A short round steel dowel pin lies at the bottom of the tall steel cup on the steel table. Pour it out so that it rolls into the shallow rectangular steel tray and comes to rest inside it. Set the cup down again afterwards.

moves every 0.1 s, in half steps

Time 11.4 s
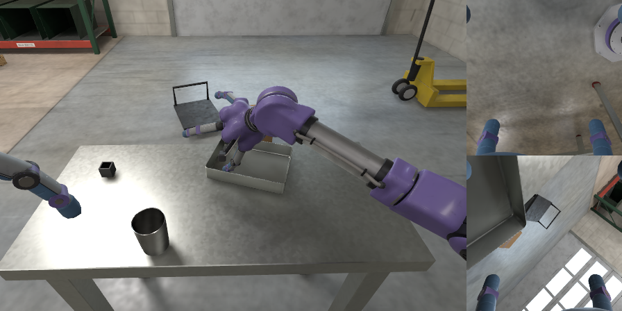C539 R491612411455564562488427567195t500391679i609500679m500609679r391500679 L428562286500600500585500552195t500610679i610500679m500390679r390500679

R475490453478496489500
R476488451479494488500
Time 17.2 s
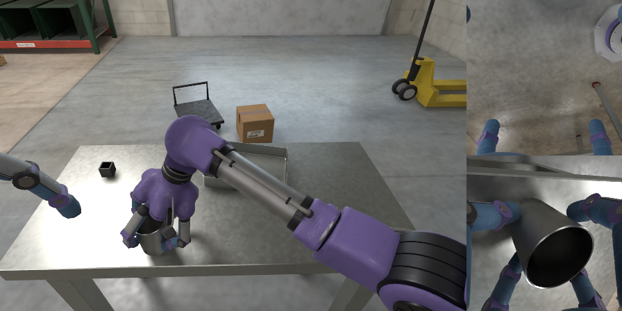C539 R453631341458591493426470560068t500451679i547500679m500539679r459500679 L428562286500600500585500552195t500610679i610500679m500390679r390500679

Rt500509497i487500496m500489495r513500495
Rt500509497m500489495
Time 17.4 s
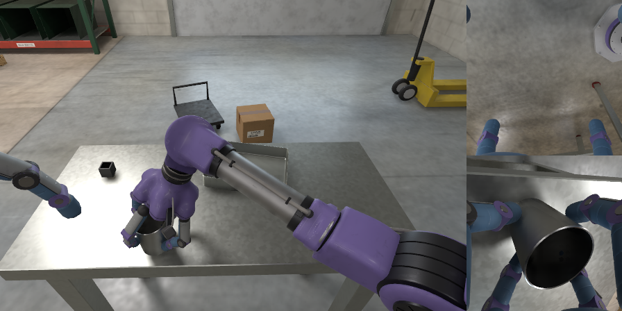C539 R453632341458591493426470560066t500452679i546500679m500538679r460500679 L428562286500600500585500552195t500610679i610500679m500390679r390500679

Rr512500496
Rm500490496
hold
Rr512499496
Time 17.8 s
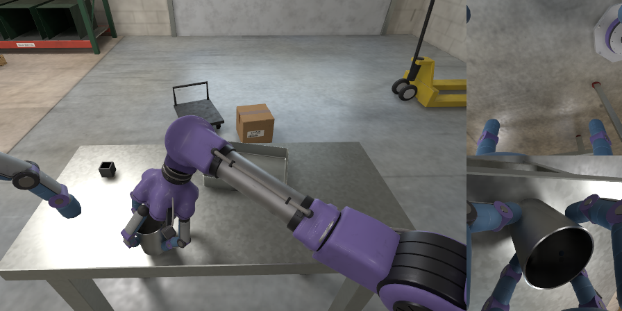C539 R453632341458591493426470560066t500452679i546500679m500538678r460500679 L428562286500600500585500552195t500610679i610500679m500390679r390500679

R500492500
R500482500
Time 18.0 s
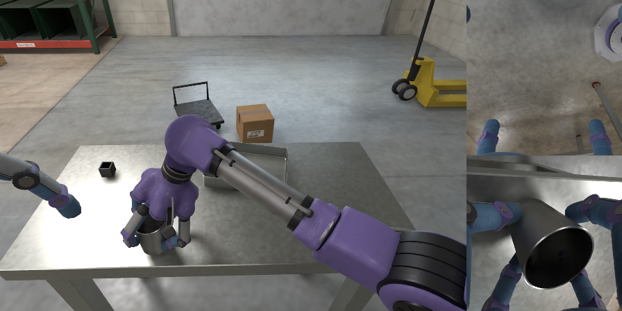C539 R453631341458591493426470560066t500452679i546500679m500538678r460500679 L428562286500600500585500552195t500610679i610500679m500390679r390500679

R500464500
R500448500
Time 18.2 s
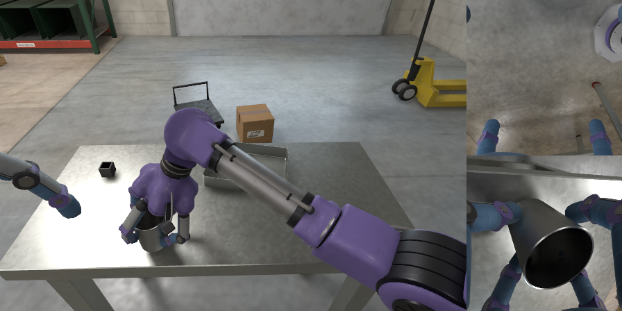C539 R453626341458591494426470560064t500453678i545500678m500537678r461500679 L428562286500600500585500552195t500610679i610500679m500390679r390500679

R500448500
R499458502
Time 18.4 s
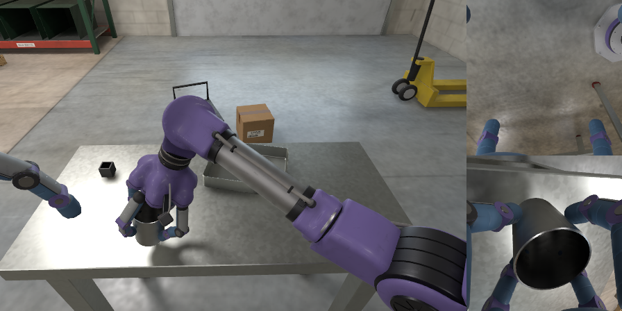C539 R453621341458591494426470560064t500453678i545500678m500537678r461500679 L428562286500600500585500552195t500610679i610500679m500390679r390500679

R499478502
hold
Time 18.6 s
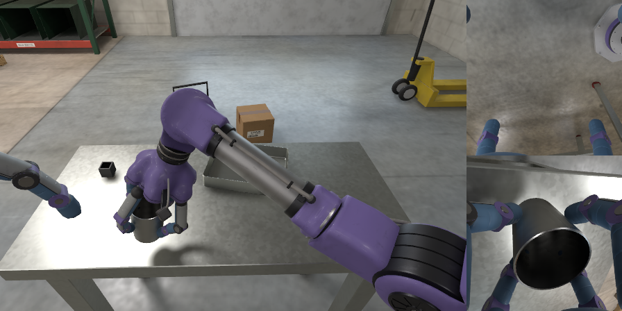C539 R453619341458591494426470560064t500453678i545500678m500537678r461500679 L428562286500600500585500552195t500610679i610500679m500390679r390500679

R501500498
hold
R500498500t500509497i488500496m501490496r513499495
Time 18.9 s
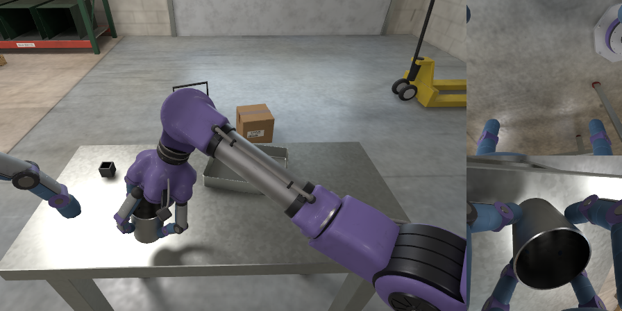C539 R453619341458591493426470560064t500453678i545500678m500537678r461500679 L428562286500600500585500552195t500610679i610500679m500390679r390500679

R506492509501498496500t500510497i487500496m501488496r515499494
R514482518501496488500
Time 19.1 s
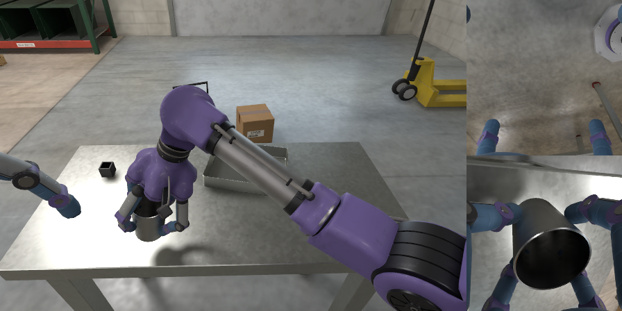C539 R454618342460592493424472559064t500453678i545499678m500536678r461500679 L428562286500600500585500552195t500610679i610500679m500390679r390500679

R526474533503492482500
R537470548506488475500
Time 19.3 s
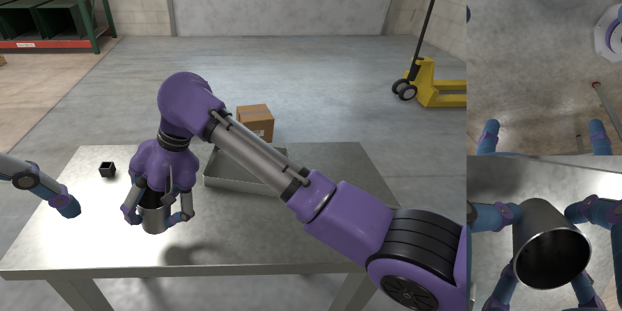C539 R458615346467594493421477556064t500453678i545499678m500536678r461500679 L428562286500600500585500552195t500610679i610500679m500390679r390500679

R548470561508484469500
R553472567507484466500
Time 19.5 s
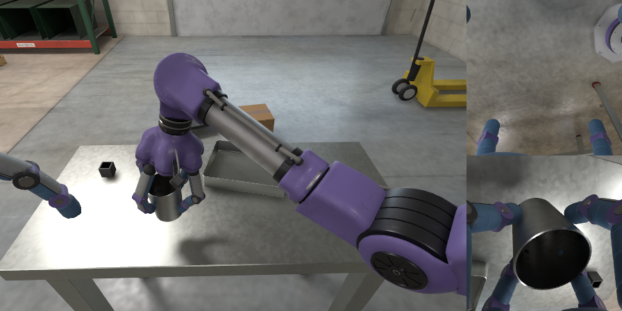C539 R463612353479598494415485550064t500453678i545499678m500536678r461500679 L428562286500600500585500552195t500610679i610500679m500390679r390500679

R558476573510482465500
R560478577512480466500
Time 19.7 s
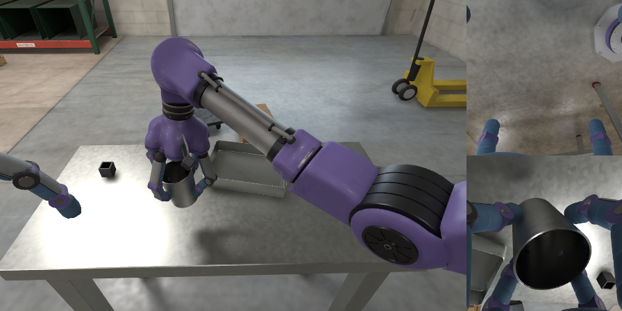C539 R470610361491600496410494544063t500453678i545499678m500536678r462500678 L428562286500600500585500552195t500610679i610500679m500390679r390500679

R564480580513480468500
R566484579515480469500
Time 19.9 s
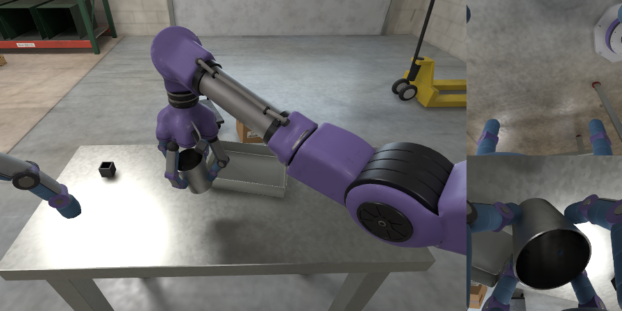C539 R478608369503600501407503537063t500453678i545499678m500536678r462500678 L428562286500600500585500552195t500610679i610500679m500390679r390500679

R566490576515480469500
R565492578516478470500i486501496r515498494
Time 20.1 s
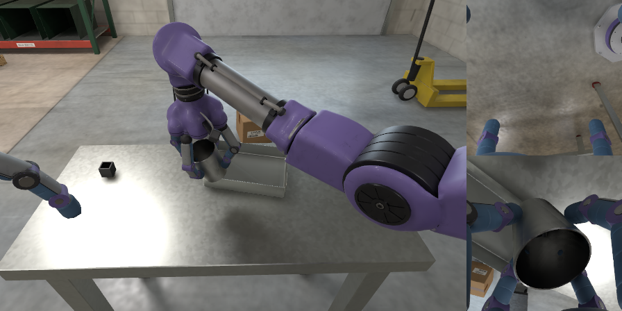C539 R485607377514599506405511530063t500453678i545499678m500536678r462500678 L428562286500600500585500552195t500610679i610500679m500390679r390500679

R565494578519478469500
R566498576521480471500
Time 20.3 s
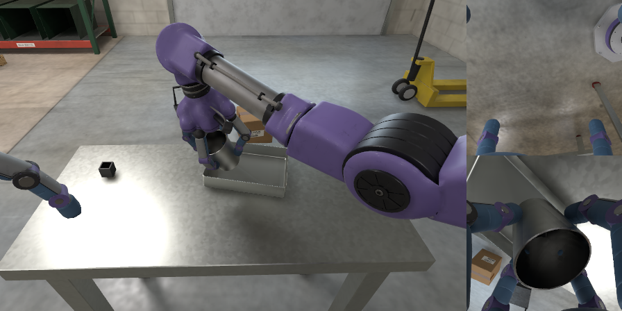C539 R492607386524596514405520524063t500453678i545499678m500536678r462500678 L428562286500600500585500552195t500610679i610500679m500390679r390500679

R566504576521480473500
R566508576521478473500
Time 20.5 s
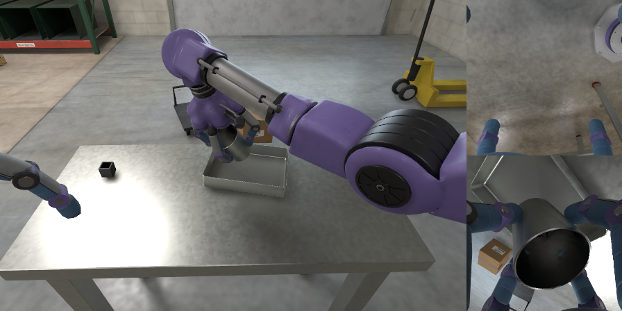C539 R500607394531592522406528518063t500453678i545499678m500536678r462500678 L428562286500600500585500552195t500610679i610500679m500390679r390500679

R567512575524478473500
R564516572526478474500
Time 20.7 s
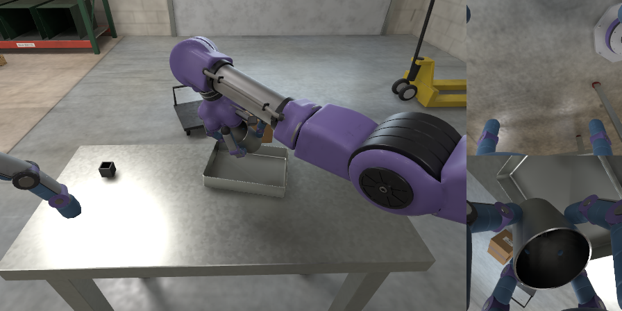C539 R507608402538587532408536513063t500453678i545499678m500536678r462500678 L428562286500600500585500552195t500610679i610500679m500390679r390500679

R560520567525478476500
R555520561526478477500
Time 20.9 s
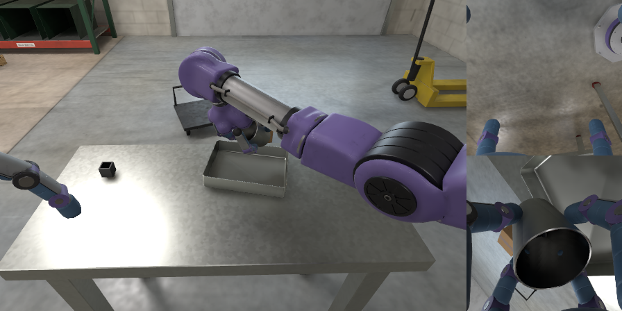C539 R514610410542580542410543509063t500453678i545500678m500536678r462500678 L428562286500600500585500552195t500610679i610500679m500390679r390500679

R547522551528478478500
R538526539528478478500
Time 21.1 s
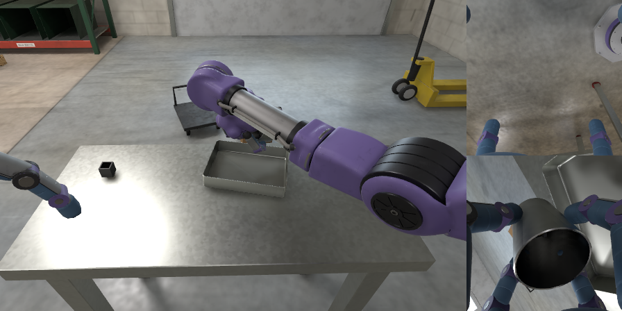C539 R519612415545573552413549507063t500453678i545500678m500536678r462500678 L428562286500600500585500552195t500610679i610500679m500390679r390500679

R529528528529478479500r515497494
R522528518529478479500
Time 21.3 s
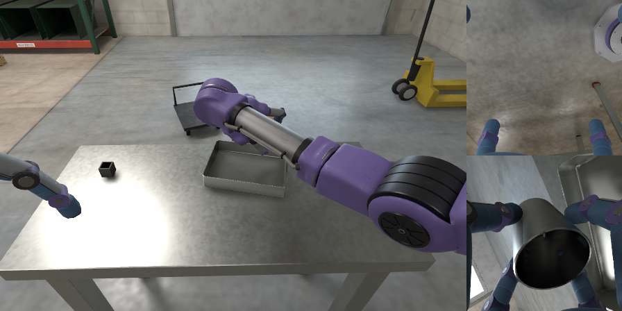C539 R522615418546563562417555505063t500453678i545500678m500536678r462500678 L428562286500600500585500552195t500610679i610500679m500390679r390500679

R513528506530478482500
R504526498532478483500
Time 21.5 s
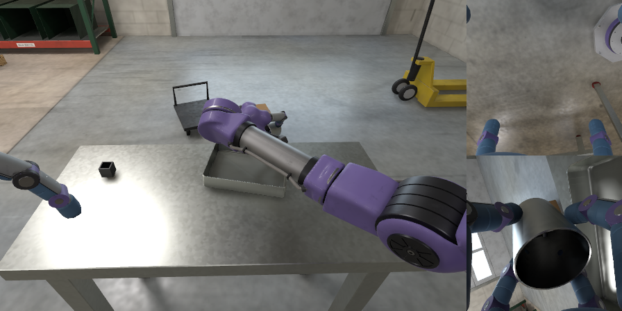C539 R523617419545554571420560505063t500453678i545500678m500536678r462500678 L428562286500600500585500552195t500610679i610500679m500390679r390500679

R500524493532480483500
R499520492532482483500
